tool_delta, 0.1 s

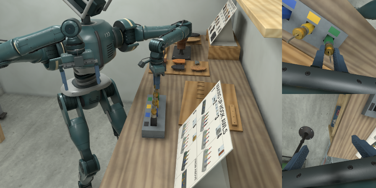R -230 450 901, 8 99 -12, 94 -4 34, 110. L 67 622 1210, 0 100 0, -24 0 97, 22. Base. Camera 1565, -1 48 87, 100 2 0

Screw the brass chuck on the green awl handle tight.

R500500500 L500500500500500557490 B500500500
